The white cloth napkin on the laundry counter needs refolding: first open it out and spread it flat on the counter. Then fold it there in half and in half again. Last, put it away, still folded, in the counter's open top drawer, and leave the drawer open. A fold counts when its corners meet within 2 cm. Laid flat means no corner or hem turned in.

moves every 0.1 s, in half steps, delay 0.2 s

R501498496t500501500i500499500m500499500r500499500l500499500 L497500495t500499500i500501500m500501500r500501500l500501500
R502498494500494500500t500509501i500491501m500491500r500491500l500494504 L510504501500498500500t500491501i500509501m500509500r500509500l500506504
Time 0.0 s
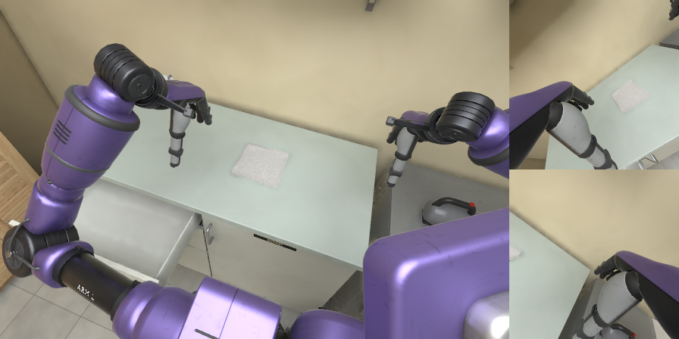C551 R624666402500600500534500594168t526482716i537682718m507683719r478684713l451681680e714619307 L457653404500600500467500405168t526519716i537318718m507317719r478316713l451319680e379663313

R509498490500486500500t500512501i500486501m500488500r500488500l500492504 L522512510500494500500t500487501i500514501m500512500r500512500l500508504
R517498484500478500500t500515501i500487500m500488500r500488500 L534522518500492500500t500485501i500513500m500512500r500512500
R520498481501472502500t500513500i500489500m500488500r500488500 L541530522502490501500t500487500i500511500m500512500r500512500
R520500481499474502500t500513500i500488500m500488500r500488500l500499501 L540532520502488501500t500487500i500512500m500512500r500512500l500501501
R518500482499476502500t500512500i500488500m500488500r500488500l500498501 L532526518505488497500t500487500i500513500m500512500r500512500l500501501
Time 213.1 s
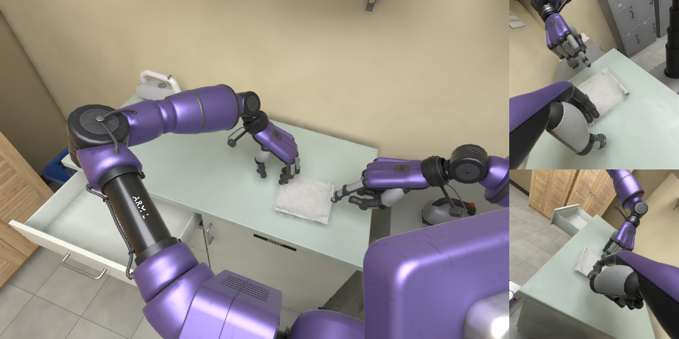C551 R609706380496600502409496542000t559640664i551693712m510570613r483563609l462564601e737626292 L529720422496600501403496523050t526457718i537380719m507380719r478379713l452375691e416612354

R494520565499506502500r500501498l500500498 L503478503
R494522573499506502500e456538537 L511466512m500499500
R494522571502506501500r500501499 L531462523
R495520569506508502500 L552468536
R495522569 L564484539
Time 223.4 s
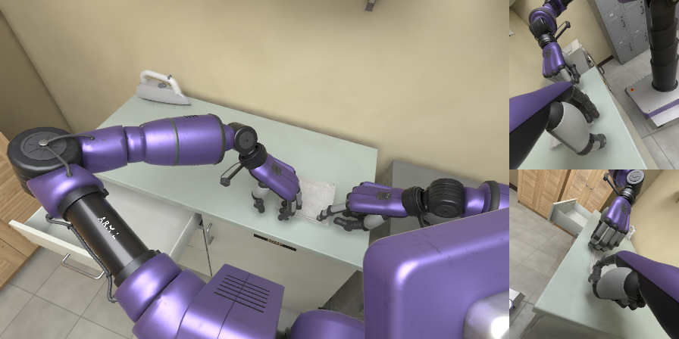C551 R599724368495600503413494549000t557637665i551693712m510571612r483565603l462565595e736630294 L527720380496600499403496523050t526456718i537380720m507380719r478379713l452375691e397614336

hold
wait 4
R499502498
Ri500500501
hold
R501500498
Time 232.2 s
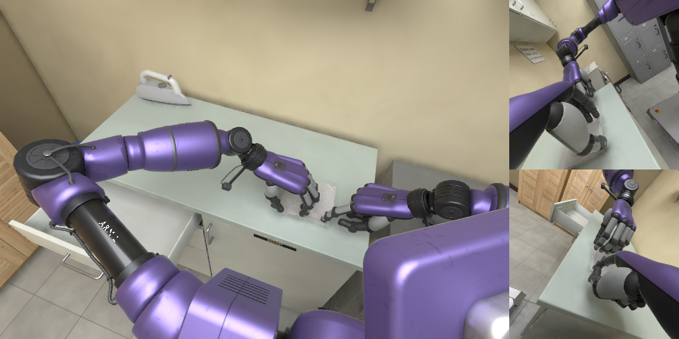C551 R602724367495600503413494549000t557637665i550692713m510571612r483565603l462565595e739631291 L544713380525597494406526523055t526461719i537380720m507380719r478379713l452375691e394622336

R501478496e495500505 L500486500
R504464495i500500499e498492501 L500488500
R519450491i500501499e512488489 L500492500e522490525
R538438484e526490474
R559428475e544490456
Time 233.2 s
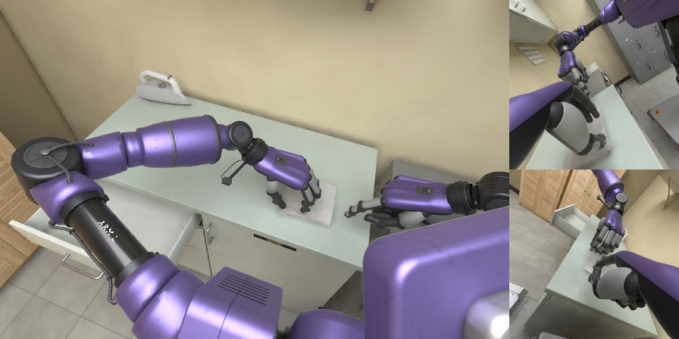C551 R619702360494600505413492549000t557637665i550692712m510571612r483565603l462565595e753621274 L544709381525597494406526523051t526457718i537380720m507380719r478379713l452375691e395621336

R543474481e513506483
R512492493e495506511
R498500499
hold
R501496496 L502498499
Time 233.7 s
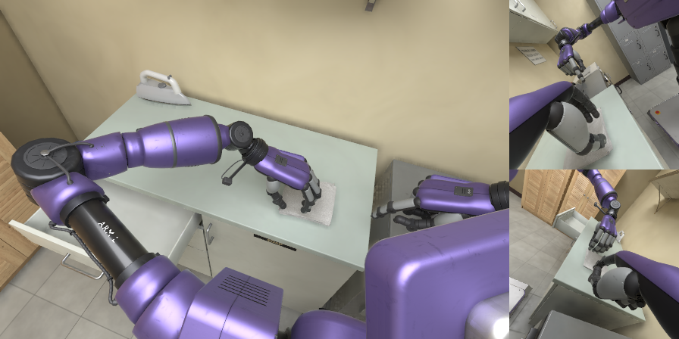C551 R634693354493600505413492549000t557637665i550692712m510571612r483565603l462565595e763621260 L544709381525597494406526523051t526457718i537380720m507380719r478379713l452375691e394621336

R506488485 L522496504501502504500
R513478475500502500500 L544496513502502509500
R520470466500504500500 L567496521504504514500
R525466457500504500500 L578496525506506514500
R528462454500504500500 L583498528506504514500
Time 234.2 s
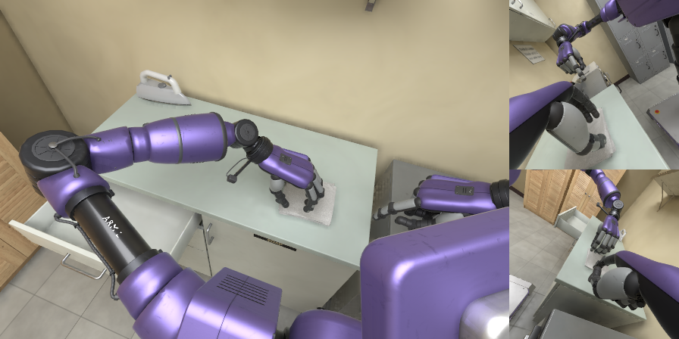C551 R635691351495600503413495550000t557637665i550692712m510571612r483565603l462565595e763619259 L549709383522597493406523524051t526457718i537380720m507380719r478379713l452375691e400617341

R528462452498504499500e519496462 L586500527507504512500
R530464452498504499500e517494461 L584506520507504510500
R532466455498504499500e514500466 L577510514508504509500
R531470459496504499500e513502470 L564512510509504505500
R527476464 L554510507508502502500
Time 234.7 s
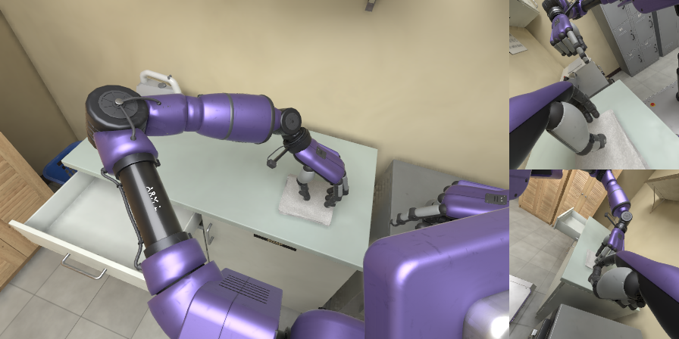C551 R643682340495600505416493554000t557637665i550692712m510571612r483565603l462565595e770616244 L570710390507600495405508530051t526457718i537380720m507380719r478379713l452375691e430601359

R523480471496502499500 L543512504506502502500
R517484476496502499500 L534508504506502500500
R510490486 L519502499
hold
R496498499 L496498499
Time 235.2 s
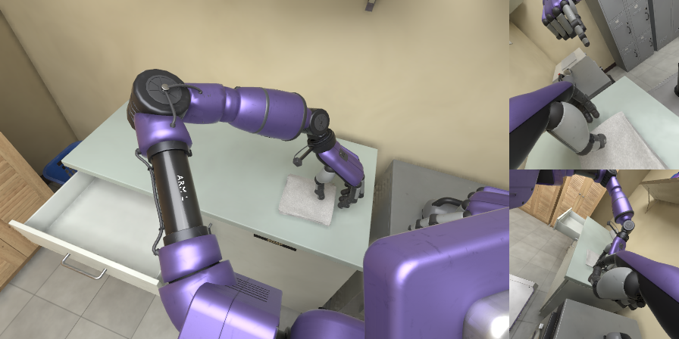C551 R650676331495600504418493557000t557637665i550692712m510571612r483565603l462565595e774616232 L584713392500600498406500534051t526457718i537380720m507380719r478379713l452375691e449596367

hold
L501502498
L501514496501498502500
L501530496501496504500
L501532496501496502500e532514518
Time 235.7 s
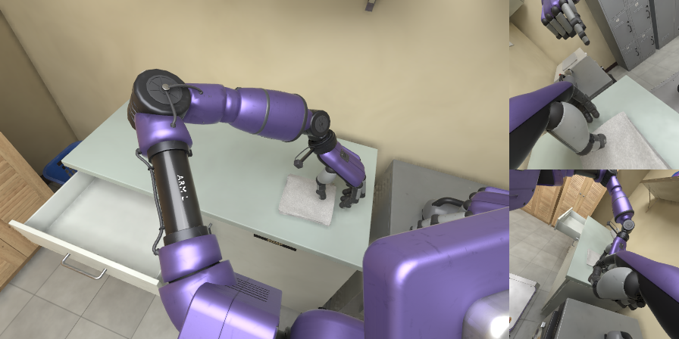C551 R650676330495600503418494557000t557637665i550692712m510571612r483565603l462565595e774616233 L585714393501600499406501534051t526457718i537380720m507380719r478379713l452375691e449597367

L501524498
L499508496
hold
L499502498
hold
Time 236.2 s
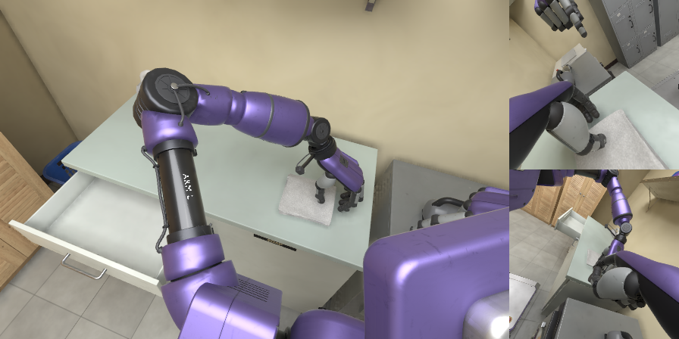C551 R650676330495600503418494557000t557637665i550692712m510571612r483565603l462565595e774616233 L585720392499600500405499531051t526456718i537380720m507380719r478379713l452375691e452596367

Lt500496500i500505500m500504500r500504500l500504500
Lt500495500i500506500m500505500r500505500l500505500
Lt500495500i500506500m500505500r500505500l500505500
Lt500495500i500506500m500505500r500505500l500505500
Lt500496500i500506500m500505500r500505500l500505500
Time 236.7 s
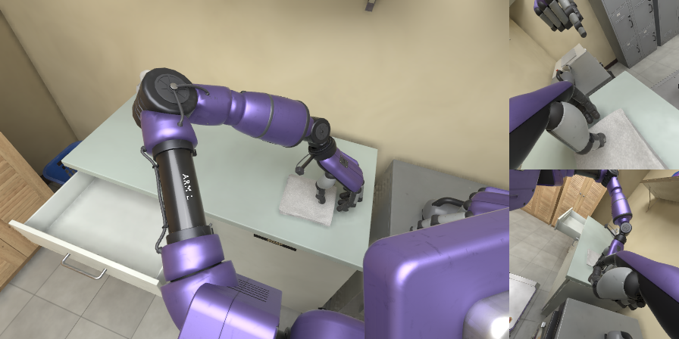C551 R650676330495600503418494557000t557637665i550692712m510571612r483565603l462565595e774616233 L585720392499600500405499531043t526453718i537385720m507384719r478383713l452380691e452596367

Lt500495500i500506500m500505500r500505500l500505500
Lt500495500i500506500m500505500r500505500l500505500
Lt500495500i500506500m500505500r500505500l500505500
Lt500495500i500506500m500505500r500505500l500506500
Lt500495500i500507500m500505500r500505500l500506500
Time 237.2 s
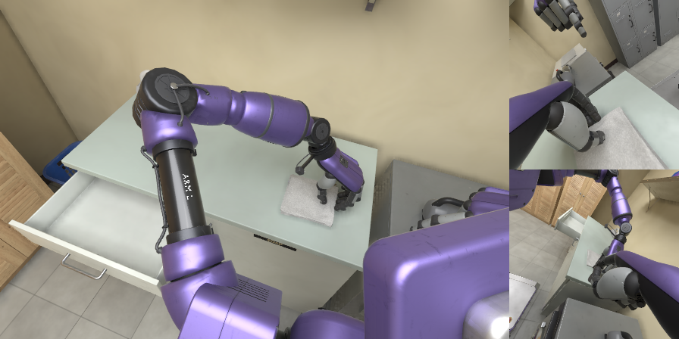C551 R650676330495600503418494557000t557637665i550692712m510571612r483565603l462565595e774616233 L585720392499600500405499531028t526447718i537393720m507392719r478391713l452387691e452596367

Lt500494500i500507500m500505500r500505500l500506500
Lt500494500i500507500m500505500r500505500l500506500
Lt500494500i500507499m500505500r500505500l500506500
Lt500494500i500507499m500505500r500505500l500506500
Lt500494500i500506500m500505500r500505500l500506500
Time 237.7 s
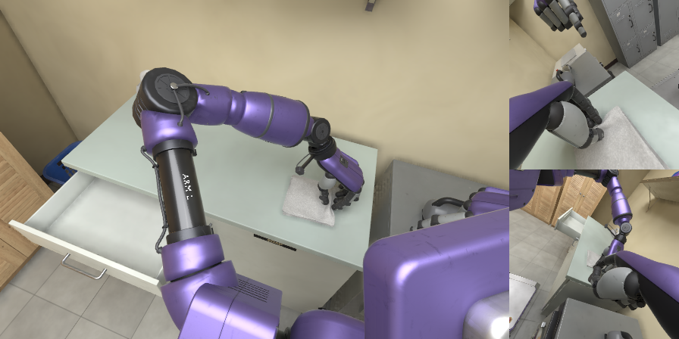C551 R650676330495600503418494557000t557637665i550692712m510571612r483565603l462565595e774616233 L585720392499600500405499531011t526440718i537404720m507400719r478399713l451397691e452596367

Lt500494500i500505500m500505500r500505500l501506500
Lt500493500m500505500r500505500l501506500
Lt500497499i499503499m500505500r500506500
Lm500505500r500505500
Lt501490497i499505498m500501499
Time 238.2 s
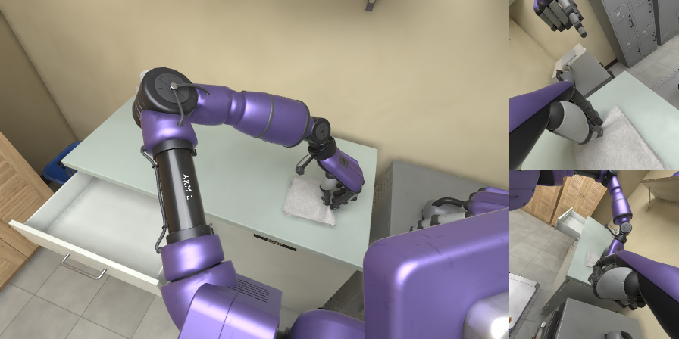C551 R650676330495600503418494557000t557637665i550692712m510571612r483565603l462565595e774616233 L585720392499600500405499531000t526434719i537410720m507408720r478407713l452407691e452596367

Lt502480495i499509497m500502498
Lt503471491i499514495m500504497
Lt503470489i499517493m500505497
Lt503471489i498518493
Lt503472490m501505498
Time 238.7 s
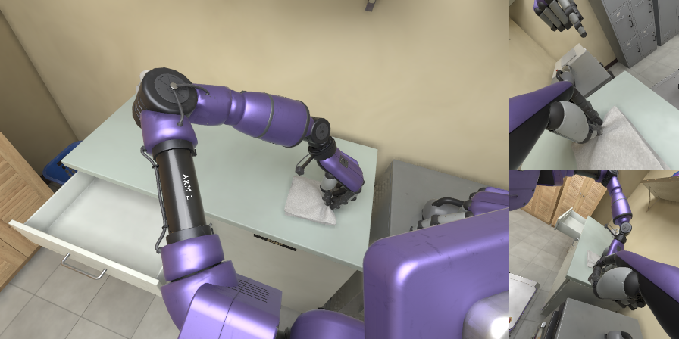C551 R650676330495600503418494557000t557637665i550692712m510571612r483565603l462565595e774616233 L585720392499600500405499531000t526430718i538408721m507410718r478412713l452408691e452596367

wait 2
L498486499
L498470499e504518509
L496454499e495526509
L494450498
L494452500
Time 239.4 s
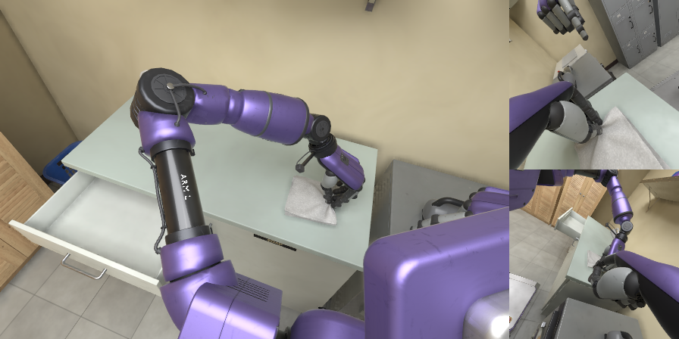C551 R650676330495600503418494557000t557637665i550692712m510571612r483565603l462565595e774616233 L585716393499600500405499531000t525429718i537408721m507410718r478412713l452408691e450596367

L498458499
L498476499
hold
L498500499
hold
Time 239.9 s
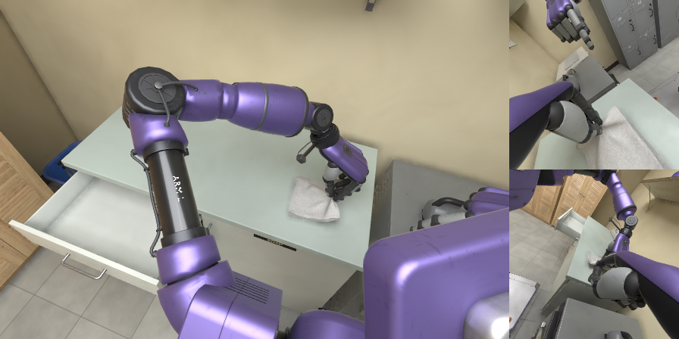C551 R650676330495600503418494557000t557637665i550692712m510571612r483565603l462565595e774616233 L584706393500600501405500531000t525429718i537408721m507410718r478412713l452408691e447594365

hold
L499498496
hold
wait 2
L497470497
L493444496
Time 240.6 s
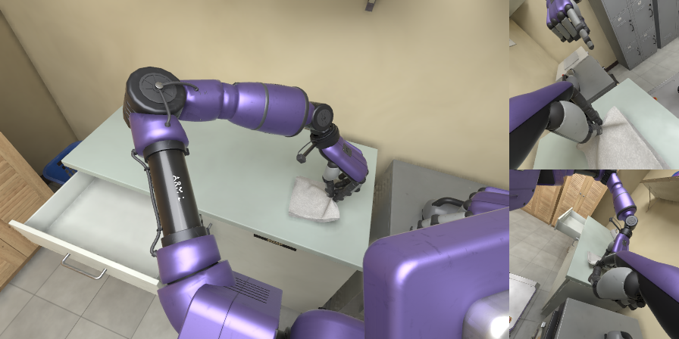C551 R650676330495600503418494557000t557637665i550692712m510571612r483565603l462565595e774616233 L584707393499600500405499531000t525429718i537408721m507410718r478412713l452408691e447594365

L485420494
L477416491
L467414491499498502500
L456418487
L444422484498498501500
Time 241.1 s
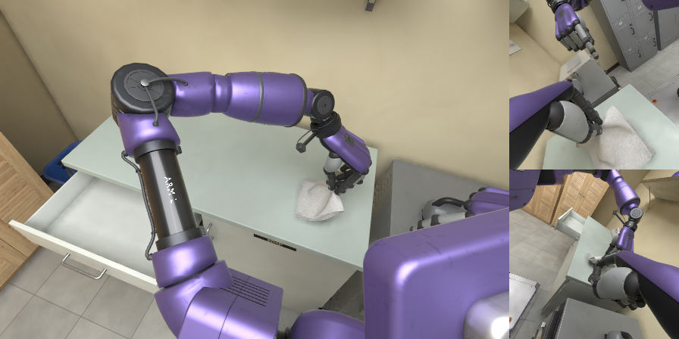C551 R650676330495600503418494557000t557637665i550692712m510571612r483565603l462565595e774616233 L581692392500600501405500531000t525429718i537408721m507410718r478412713l452408691e442590360

L435430479498498501500
L427444477498498501500e462498474
L421456477
L414472473
L408484472
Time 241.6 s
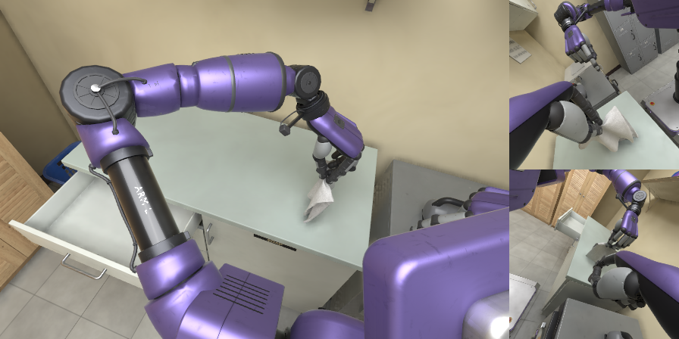C551 R650676330495600503418494557000t557637665i550692712m510571612r483565603l462565595e774616233 L566673388502600501404501529000t525429718i537408721m507410718r478412713l452408691e425586349

L404494471496500505500
L402496470
L403500468
L403500468
L403498468
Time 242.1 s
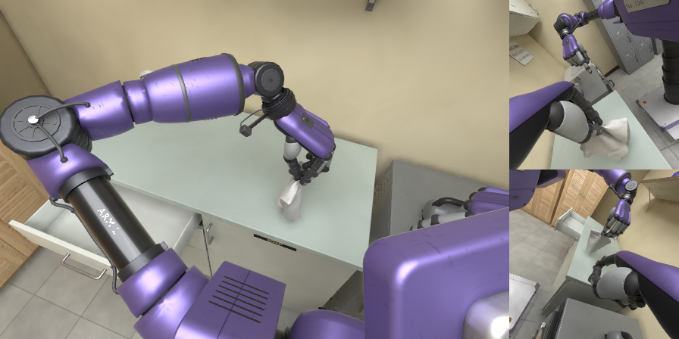C551 R650676330495600503418494557000t557637665i550692712m510571612r483565603l462565595e774616233 L542669381503600501404502528000t525429718i537408721m507410718r478412713l452408691e403596335

L403498468
L402498470
L403498468
L403498468
L403500468
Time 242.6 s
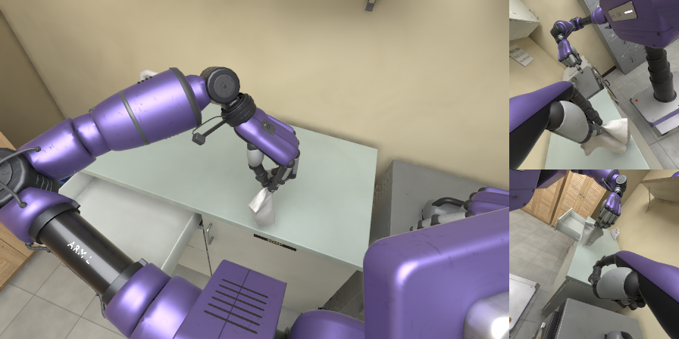C551 R650676330495600503418494557000t557637665i550692712m510571612r483565603l462565595e774616232 L516669374504600502404503528000t525429718i537408721m507410718r478412713l452408691e385616320

L403498468
L403498468
L403498468
L406498467
L406498467
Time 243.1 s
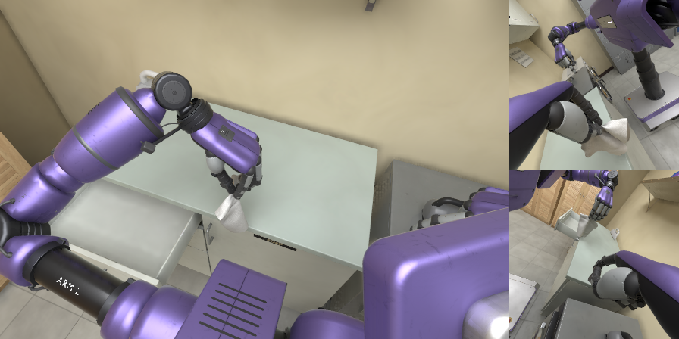C551 R650676330495600503418494557000t557637665i550692712m510571612r483565603l462565595e774616232 L490669367504600502404503528000t525429718i537408721m507410718r478412713l452408691e374643306

L405498469e498514487
L406500471e496504486
L407504475
L409514484
L412522496
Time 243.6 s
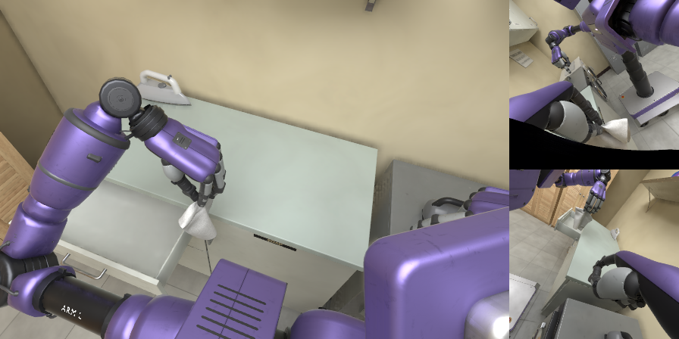C551 R650676330495600503418494557000t557637665i550692712m510571612r483565603l462565595e774616233 L465669359504600502404503527000t525429718i537408721m507410718r478412713l452408691e373666295

L414532502
L417540507e496492493
L424540510e488474482
L433536510e483456480
L435536510e482450482
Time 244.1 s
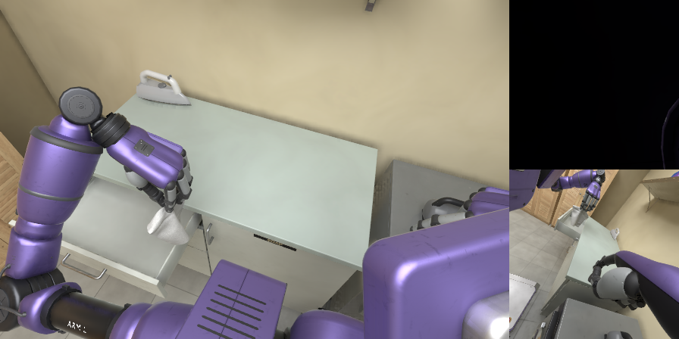C551 R650676330495600503418494557000t557637665i550692712m510571612r483565603l462565595e774616233 L441677359504600501404503528000t525429718i537408721m507410718r478412713l452408691e374679289

L430544513e484454483
L427552515e487462486
L435560510e493478490
L450564507e494484492
L467568505e491474487
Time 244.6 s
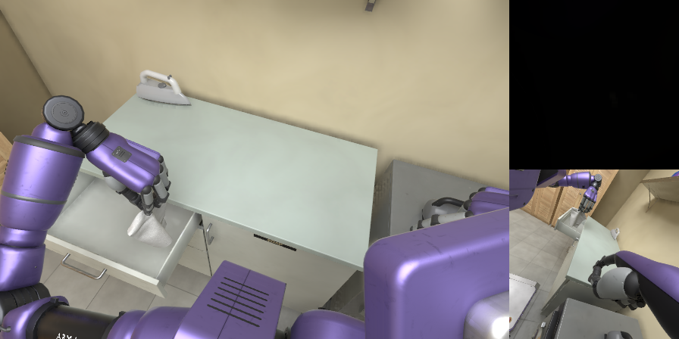C551 R650676330495600503418494557000t557637665i550692712m510571612r483565603l462565595e774616233 L422689363503600499404503528000t525429718i537408721m507410718r478412713l452408691e371676279

L481568501e493476490
L488560499e497488497
L494550498e499496504
L496540499e498492508
L498526499
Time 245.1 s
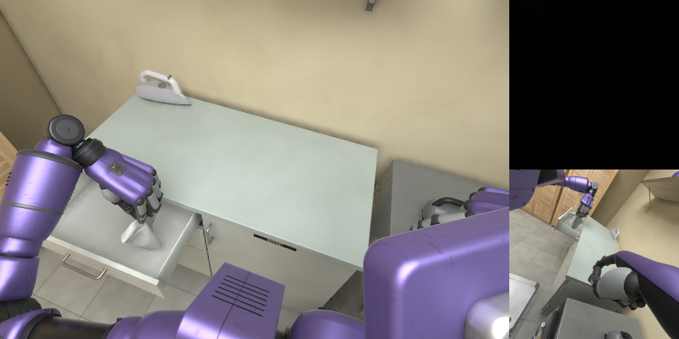C551 R650676330495600503418494557000t557637665i550692712m510571612r483565603l462565595e774616233 L414708364501600499404501529000t525429718i537408721m507410718r478412713l452408691e370676271

L499512498
hold
hold
hold
hold
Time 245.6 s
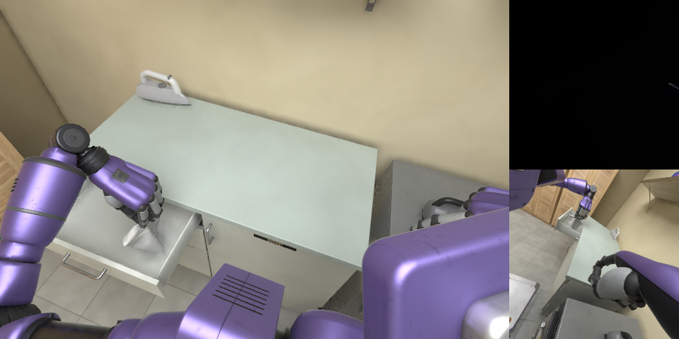C551 R650676330495600503418494557000t557637665i550692712m510571612r483565603l462565595e774616233 L413714365500600499404500528000t525429718i537408721m507410718r478412713l452408691e370678269

hold
hold
hold
hold
hold
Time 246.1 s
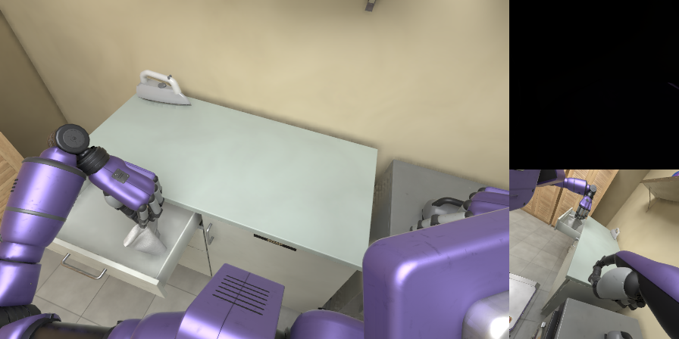C551 R650676330495600503418494557000t557637665i550692712m510571612r483565603l462565595e774616233 L413714365500600500404500528000t525429718i537408721m507410718r478412713l452408691e370678269

hold
hold
hold
hold
hold
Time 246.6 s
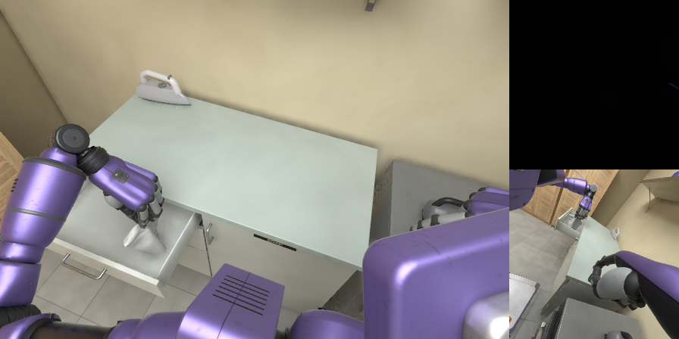C551 R650676330495600503418494557000t557637665i550692712m510571612r483565603l462565595e774616233 L413714365500600500404500528000t525429718i537408721m507410718r478412713l452408691e370678269

hold
hold
hold
hold
hold
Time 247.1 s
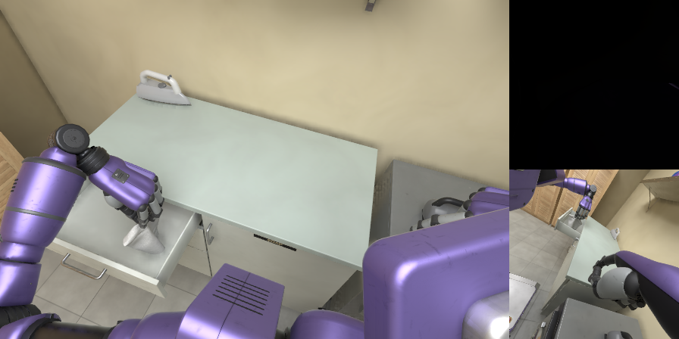C551 R650676330495600503418494557000t557637665i550692712m510571612r483565603l462565595e774616233 L413714365500600500404500528000t525429718i537408721m507410718r478412713l452408691e370678269

hold
hold
hold
hold
hold
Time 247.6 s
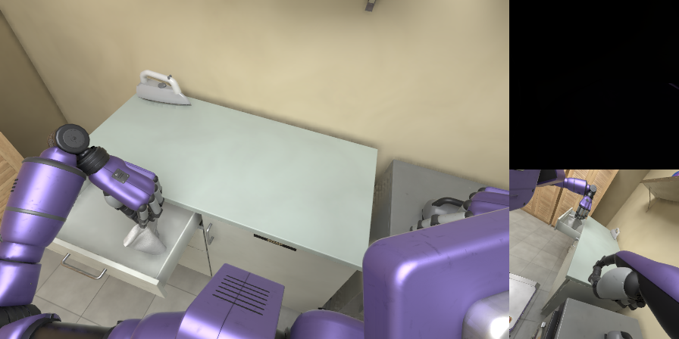C551 R650676330495600503418494557000t557637665i550692712m510571612r483565603l462565595e774616233 L413714365500600500404500528000t525429718i537408721m507410718r478412713l452408691e370678269

hold
hold
hold
hold
hold
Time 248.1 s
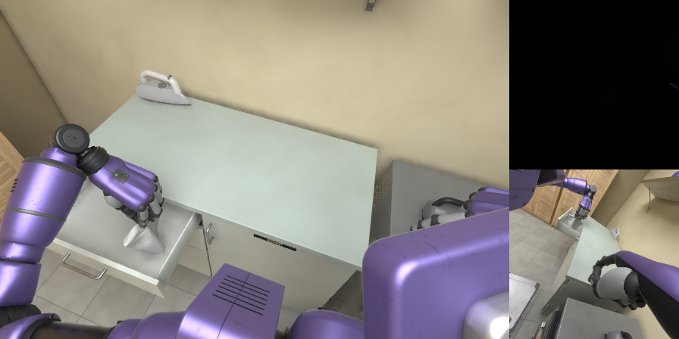C551 R650676330495600503418494557000t557637665i550692712m510571612r483565603l462565595e774616233 L413714365500600500404500528000t525429718i537408721m507410718r478412713l452408691e370678269

hold
hold
hold
hold
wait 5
Le501496525
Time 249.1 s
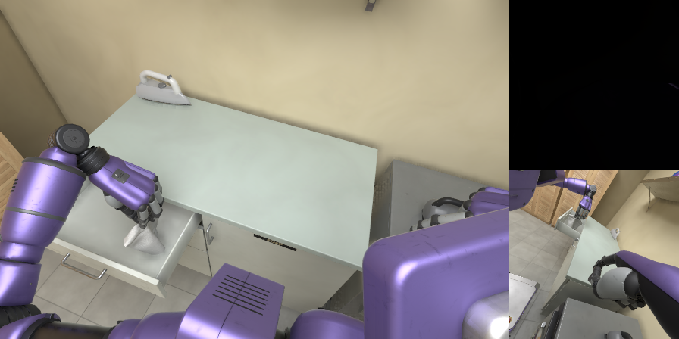C551 R650676330495600503418494557000t557637665i550692712m510571612r483565603l462565595e774616233 L413714365500600500404500528000t525429718i537408721m507410718r478412713l452408691e370678269

Le504504528
Le504504528
Le504504528
hold
L500504500
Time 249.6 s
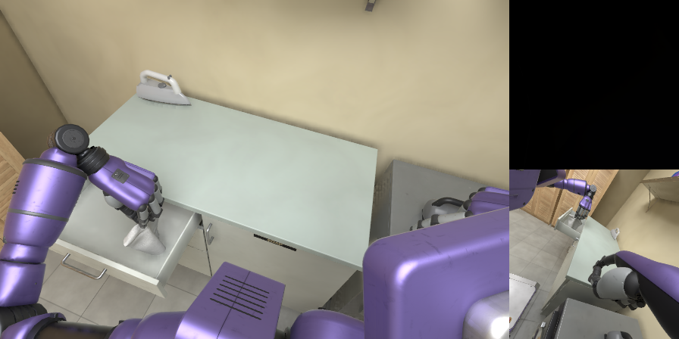C551 R650676330495600503418494557000t557637665i550692712m510571612r483565603l462565595e774616233 L413714364500600500404500528000t525429718i537408721m507410718r478412713l452408691e371681270

L497522497e496482515
L492540500e493476504
L483548501501500498500e494480507
L471546506e496484513
L462540510501500496500
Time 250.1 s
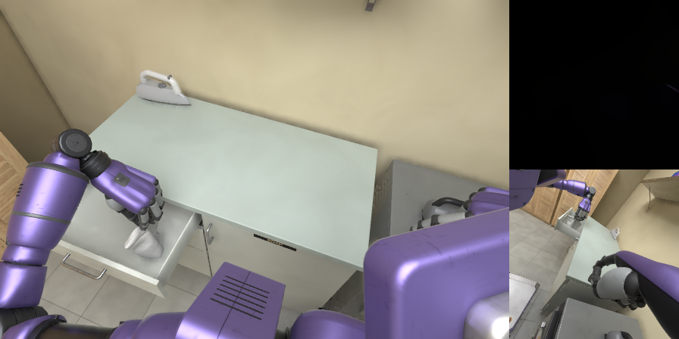C551 R650676330495600503418494557000t557637665i550692712m510571612r483565603l462565595e774616233 L412720365500600499404500529000t525429718i537408721m507410718r478412713l452408691e372682269

L455536512
L451534513501500498500
L450534515499500498500
L450534515499500498500
L452534515501500498500e494468534
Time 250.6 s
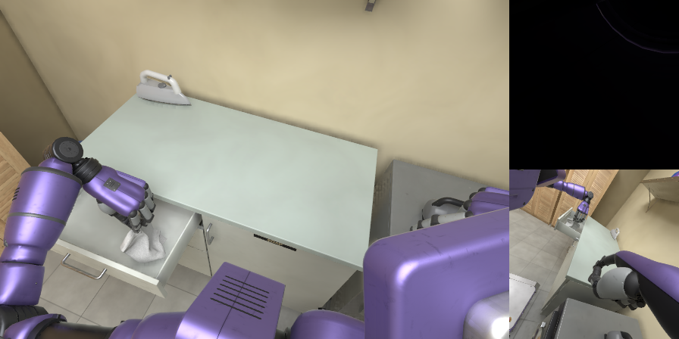C551 R650676330495600503418494557000t557637665i550692712m510571612r483565603l462565595e774616233 L401732368505600498404505529000t525429718i537408721m507410718r478412713l452408691e372682270

L452534515502498501500
L451536513500498500500
L452536515500500500500
L452536515502500501500
L452534515502500501500
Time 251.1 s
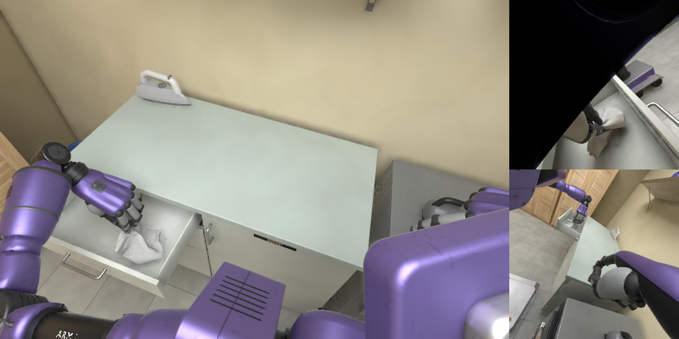C551 R650676330495600503418494557000t557637665i550692712m510571612r483565603l462565595e774616232 L388742373512599496405512528000t525429718i537408721m507410718r478412713l452408691e371678276

L452534513500500500500
L452534515500500500500e503448563
L457532513502500501500
L469520506
L480508505503500505500
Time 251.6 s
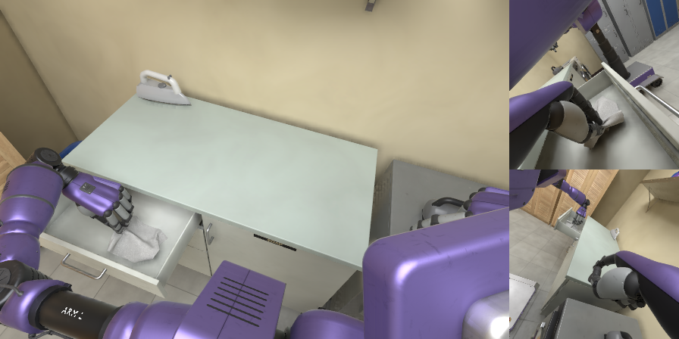C551 R650676330495600503418494557000t557637665i550692712m510571612r483565603l462565595e774616232 L376753378518598494406519528000t525429718i537408721m507410718r478412713l452408691e372671288

L482506503
L483508501501502502500
L482510499
L482506497499500502500
L487502496e511488534
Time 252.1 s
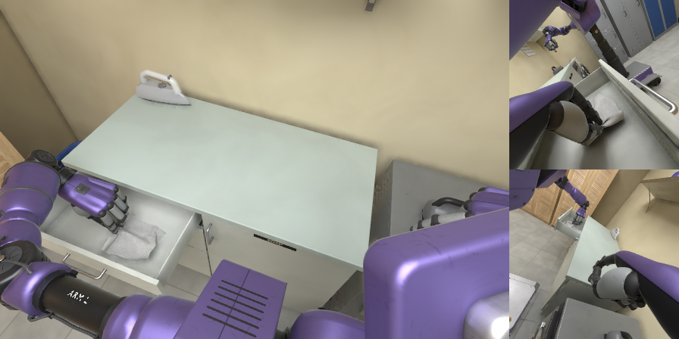C551 R650676330495600503418494557000t557637665i550692712m510571612r483565603l462565595e774616233 L370757379520598493406521528000t525429718i537408721m507410718r478412713l452408691e373666297

L490502499e510488530
L488502497501500502500e511500526
L487504496e515520521
L488506497
L492506498502500501500
